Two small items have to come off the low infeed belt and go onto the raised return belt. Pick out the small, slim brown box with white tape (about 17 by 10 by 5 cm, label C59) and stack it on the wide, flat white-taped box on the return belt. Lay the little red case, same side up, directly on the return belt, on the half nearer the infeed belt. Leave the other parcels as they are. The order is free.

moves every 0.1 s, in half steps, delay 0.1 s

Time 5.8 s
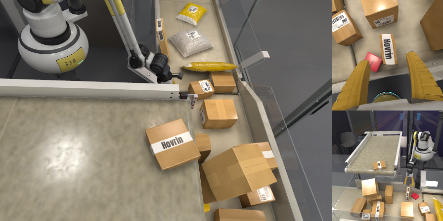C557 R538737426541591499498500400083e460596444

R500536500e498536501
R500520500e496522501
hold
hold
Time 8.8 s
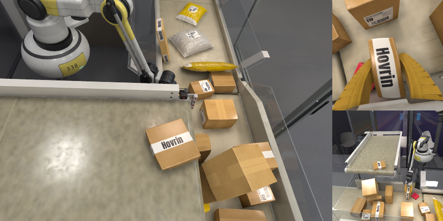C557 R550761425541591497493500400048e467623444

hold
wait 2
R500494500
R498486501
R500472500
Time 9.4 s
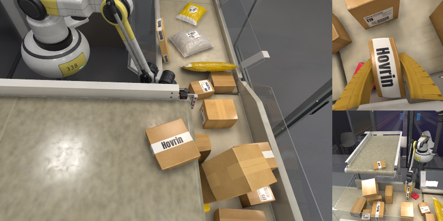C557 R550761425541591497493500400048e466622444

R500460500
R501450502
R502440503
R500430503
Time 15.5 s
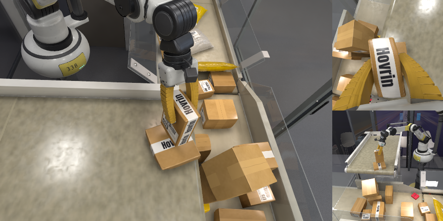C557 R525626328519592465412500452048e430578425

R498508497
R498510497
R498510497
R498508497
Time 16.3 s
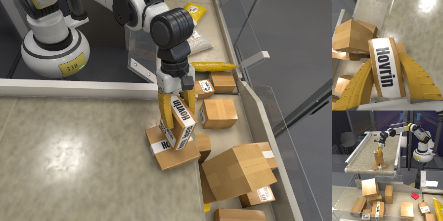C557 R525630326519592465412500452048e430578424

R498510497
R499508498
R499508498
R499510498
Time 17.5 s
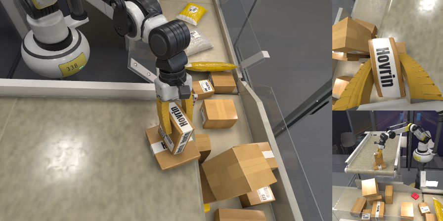C557 R524636325519592465412500452048e430578424

R500502500
R500498500
hold
hold
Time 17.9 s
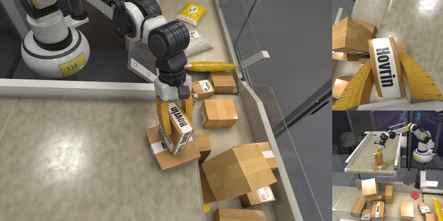C557 R524636325519592465412500452048e430578424

hold
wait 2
R501502502
hold
hold
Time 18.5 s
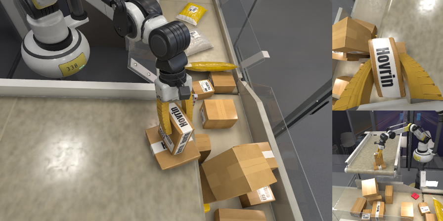C557 R524637325519591464412500452048e430578424

hold
R500502500
hold
hold
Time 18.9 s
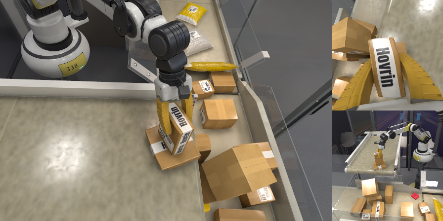C557 R524637325520591464412500452048e430578424

hold
R500500500500500500500
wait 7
R500500500500500500514
R500500500500500500506
hold
hold
hold
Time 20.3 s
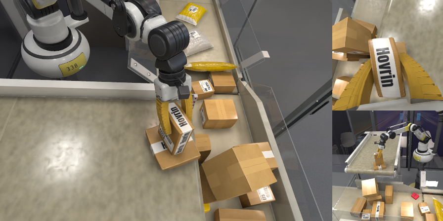C557 R524637325520591464412500452049e429578424

hold
R500500500500500500534
hold
hold
hold
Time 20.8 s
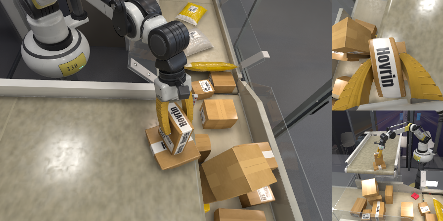C557 R524637325520591464412500452052e429578424

hold
hold
hold
hold
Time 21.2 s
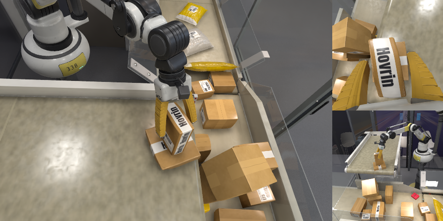C557 R524637325520591464412500452087e429578424

R498494504
R496484508501500502504
R493472513
R489460521500500500506
R483450533
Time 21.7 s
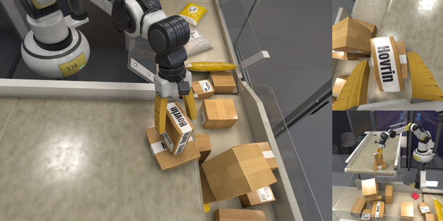C557 R523633327519592465412500452088e429576425

R479442544
R473442554
R469448559
R470458569500502500500
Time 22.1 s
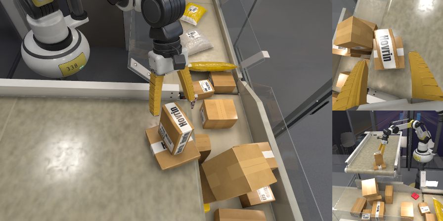C557 R518620338519591464412500452093e420565435

R473468579503504500500
R483478586504508502500
R495486585506512501500
R504496588506514501500
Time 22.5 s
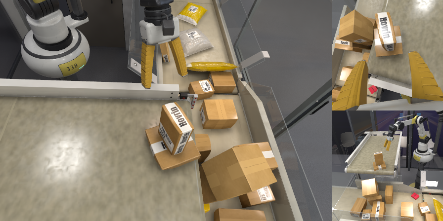C557 R513614353518592465411500455093e413558444

R510502588506514501500
R514508590507514500500
R518514589508516501500
R520518585508516501500
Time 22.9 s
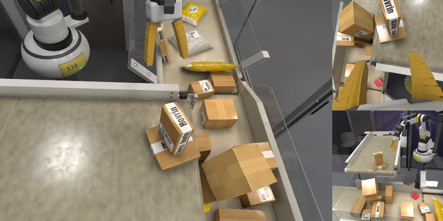C557 R514614372515593466406502465093e409554452

R523522583508518501500
R524526580510518500500
R524532580510518500500
R524536577510520500500
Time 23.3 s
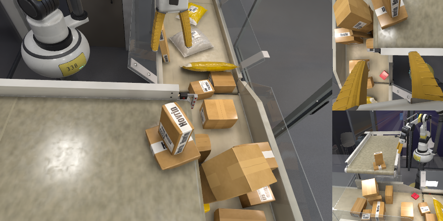C557 R520619393510595470402504480093e411554458

R526540576509520498500
R526546573510520500500
R525548569510520500500
R526552566510522500500
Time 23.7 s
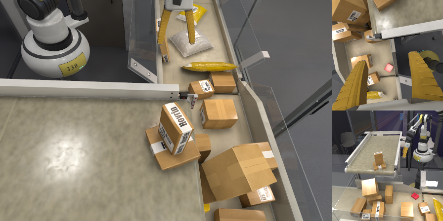C557 R525629410506597475400505496093e416556460

R524556565510522500500
R525560559510520500500
R524564555510520500500
R523566553509520498500
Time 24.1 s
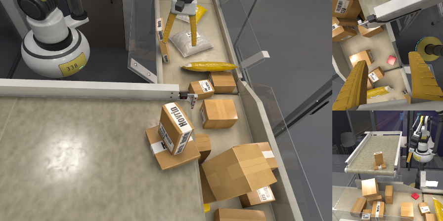C557 R530640422503598479401505511093e421558461

R522568551509520498500
R521572550510520500500
R520576545510520500500
R519578541510520500500
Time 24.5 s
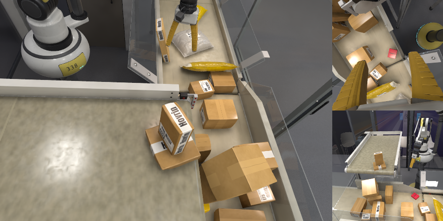C557 R535658435500599486404505529093e432564462

R518576537509520498500
R516578533509520498500
R512580531507518500500
R512584529507516500500
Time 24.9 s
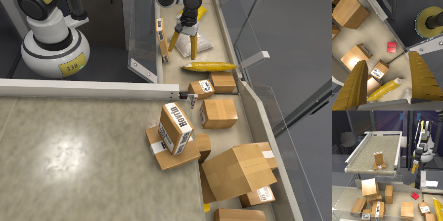C557 R539676443500600492410503543093e440571463

R511584524507514500500
R510584523507514500500
R508582524507514500500
R509586521507514500500
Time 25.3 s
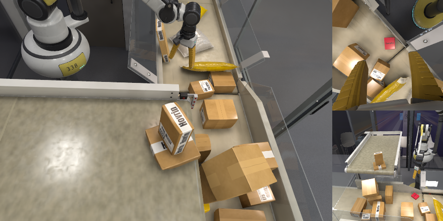C557 R541692448499600496415502552093e447577463

R509586518504512499500
R508586514503508500500
R507584512503504500500
R505584509
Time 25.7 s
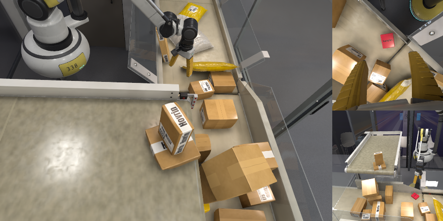C557 R543712452499600499420500560093e455588463

R504580505
R504566502
R504550502
R501534502
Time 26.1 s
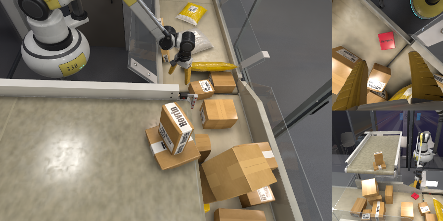C557 R544730453499600500420499560093e463601462

R500522500
R500510500
hold
hold
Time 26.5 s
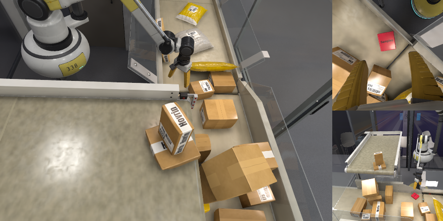C557 R544734454499600500420499560093e464603462

R500502500
R500514500e500514500
R500528500e500528500
R502540499e500540500
R500548500e502546499
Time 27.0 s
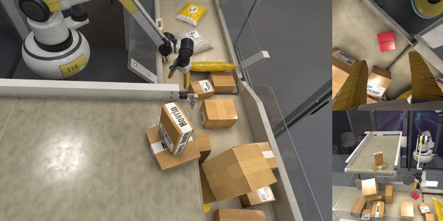C557 R544739454499600500420499560093e464609462

R500552500e503550500
R500542500e500542500
R500542500e500542500
R500542500e500542500
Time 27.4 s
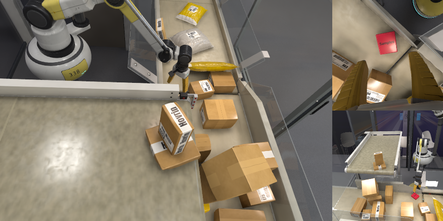C557 R544750454499600500420499560093e465619462

R500540500e500540500
R500536500e500536500
R500538500e500538500
R500538500e500540500
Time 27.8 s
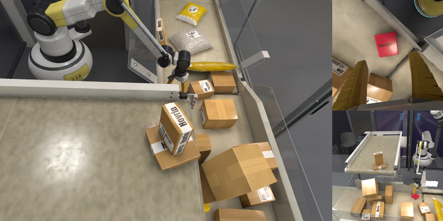C557 R544758454499600500420499560093e465628462

R500540500e500540500
R500536500e497538500
R500524500e496528501
hold
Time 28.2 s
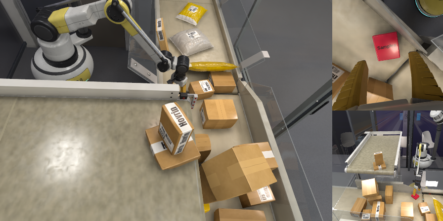C557 R544766453499600500420499560093e464636462

hold
hold
hold
hold
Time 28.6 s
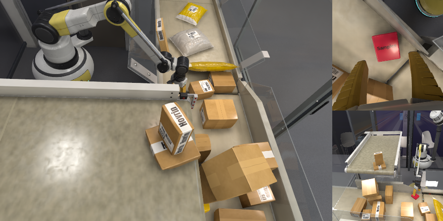C557 R544767453499600500420499560093e464636462

R500502500
R500506500
R503510500
R503510500
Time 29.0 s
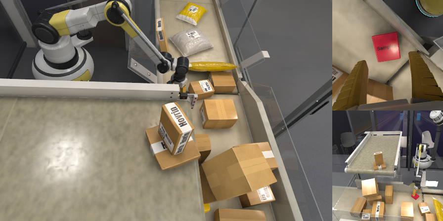C557 R544768454499600500420499560093e464637462

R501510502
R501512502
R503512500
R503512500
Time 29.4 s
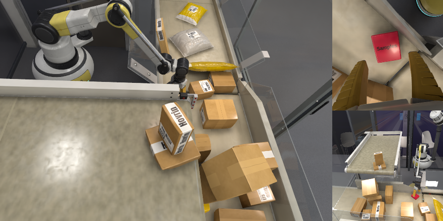C557 R545770454499600500420499560093e465639462

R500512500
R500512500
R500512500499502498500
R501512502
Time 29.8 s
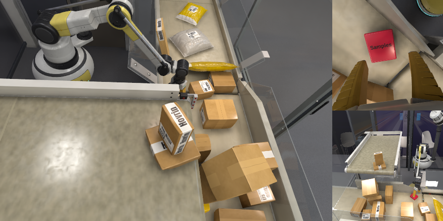C557 R545773454500600500421500561093e466641462

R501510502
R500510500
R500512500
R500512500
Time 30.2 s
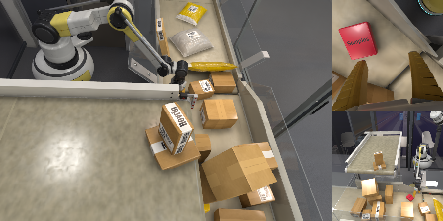C557 R545775454500600500421500561093e467643462

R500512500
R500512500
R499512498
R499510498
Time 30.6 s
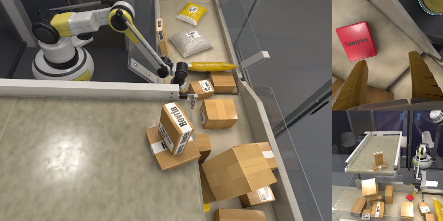C557 R545778454500600500421500561093e467644462

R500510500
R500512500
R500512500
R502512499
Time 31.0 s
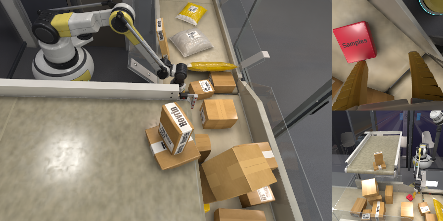C557 R545781454500600500421500561093e468647462

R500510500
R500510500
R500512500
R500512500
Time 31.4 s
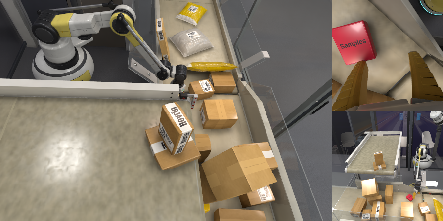C557 R545783454500600500421500561093e468648462

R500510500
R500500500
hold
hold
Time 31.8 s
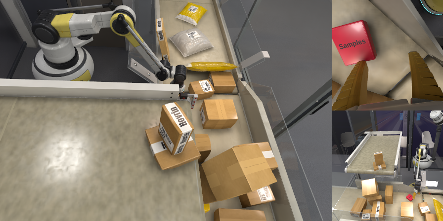C557 R545783454500600499421501561093e469649462

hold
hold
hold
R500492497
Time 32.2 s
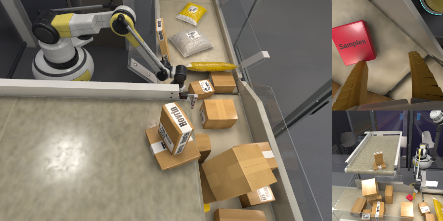C557 R545783454500600499421500561093e469649462

R502486493502500499503
R505480484
R508478471500498500507
R514482462
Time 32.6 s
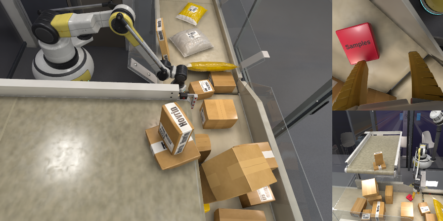C557 R546779450500600500420500561093e468647460

R519488455500498500500
R516496452500496500500
R515500453500496500500
R514508456
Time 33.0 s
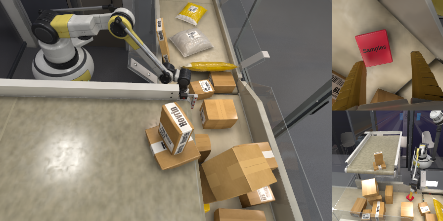C557 R549778441500600500419500559100e468648456

R513514465
R509516475
R504514489
R502508496
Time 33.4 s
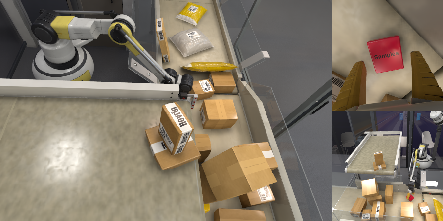C557 R552781434500600500419500559100e468654452

hold
hold
hold
R500502503
R500508500
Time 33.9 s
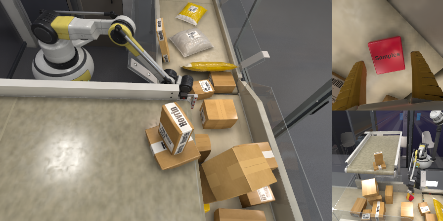C557 R552781434500600500419500559100e468654452

R502512499
R500512497
R499510498
R500510500
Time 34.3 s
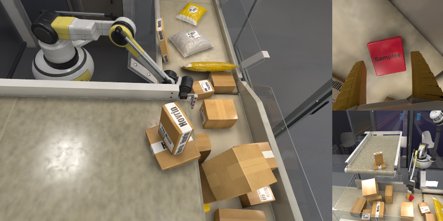C557 R552784434500600500419500559100e469657452

R500512500
R500512500
R500510500
R500510500
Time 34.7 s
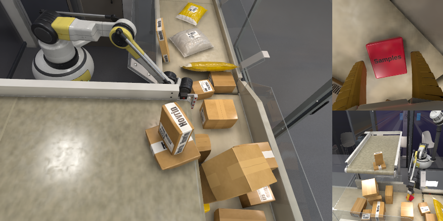C557 R552786434500600500419500559100e469658452

R500510500
R500510497
R500512497
R500510497
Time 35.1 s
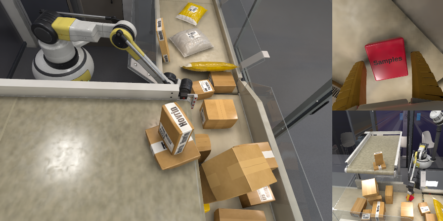C557 R552788433500600500419500559100e469661451

hold
R500502500
hold
hold
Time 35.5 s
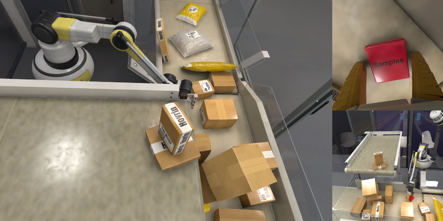C557 R552790433500600500419500559100e469662451

R500498500500500500461
hold
R500500500
hold
hold
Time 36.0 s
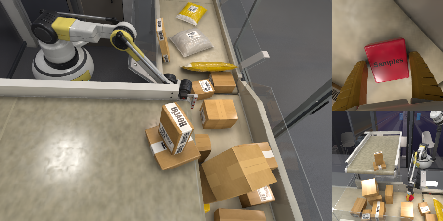C557 R552789433500600500419500559078e469662451

hold
hold
hold
R500492500
R500482500
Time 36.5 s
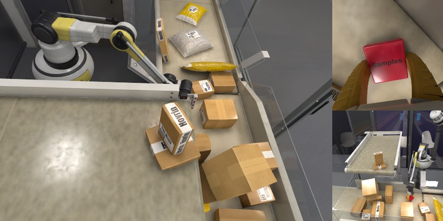C557 R552789433500600500419500559077e469661451

R497472500
R499462498
R502446499
R500434500
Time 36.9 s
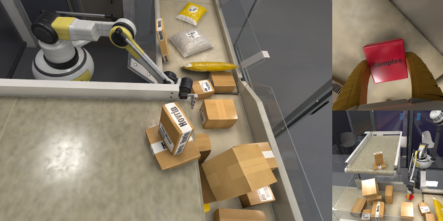C557 R552784433500600500419500559077e469656452

R498420501
R498410501
R497404502
R494402502
